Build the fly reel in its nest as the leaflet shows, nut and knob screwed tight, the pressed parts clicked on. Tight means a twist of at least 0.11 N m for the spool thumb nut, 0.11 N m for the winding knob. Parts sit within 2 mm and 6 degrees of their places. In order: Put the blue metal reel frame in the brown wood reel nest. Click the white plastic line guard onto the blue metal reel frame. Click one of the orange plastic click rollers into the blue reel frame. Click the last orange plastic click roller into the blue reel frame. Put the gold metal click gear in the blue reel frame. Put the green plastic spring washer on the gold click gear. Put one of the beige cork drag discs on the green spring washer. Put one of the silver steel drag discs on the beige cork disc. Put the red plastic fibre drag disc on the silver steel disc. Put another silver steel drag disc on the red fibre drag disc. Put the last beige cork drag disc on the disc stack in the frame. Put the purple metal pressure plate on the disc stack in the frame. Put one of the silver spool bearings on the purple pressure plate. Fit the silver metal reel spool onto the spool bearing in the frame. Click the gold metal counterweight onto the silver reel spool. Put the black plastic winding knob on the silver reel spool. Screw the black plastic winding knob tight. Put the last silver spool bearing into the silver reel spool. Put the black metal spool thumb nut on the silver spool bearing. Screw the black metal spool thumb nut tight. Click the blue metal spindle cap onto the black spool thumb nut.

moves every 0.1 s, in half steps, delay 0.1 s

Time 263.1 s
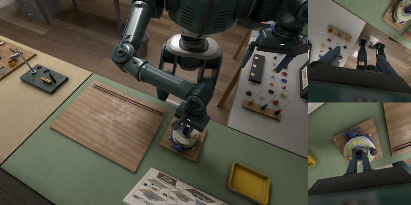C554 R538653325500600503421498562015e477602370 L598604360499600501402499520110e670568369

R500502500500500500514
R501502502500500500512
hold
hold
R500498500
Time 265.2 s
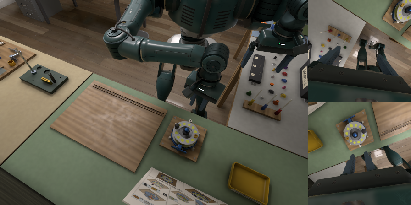C554 R544627337500600503421498562027e474584367 L598604360499600501402499520110e670568369

hold
hold
hold
hold
hold
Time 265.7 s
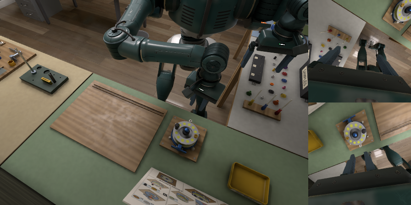C554 R544627337500600503421498562027e474584367 L598604360499600501402499520110e670568369

done
